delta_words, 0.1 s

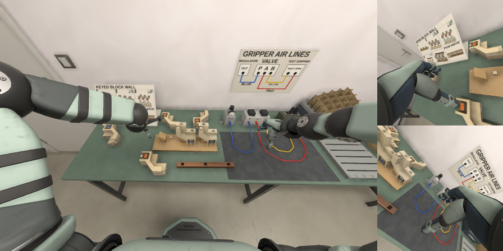R 309 413 307, 0 100 0, 4 0 100, 77, tips 12 -7 104, 18 81 107, 3 85 105, -10 85 102. L -216 474 394, 7 99 13, 65 6 -76, 80, tips 12 7 104, 18 -85 105, 3 -85 105, -11 -86 102. Base. Camera 727, 0 75 67, 100 0 0

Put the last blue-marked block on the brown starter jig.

R right 0t500500501i500504499m500499500r500501499 L left 13 down 4 near 1 tipaway 1 ccw 9 tipright 1 close 1t500500500i500500500m500500500r500499500 B500500500
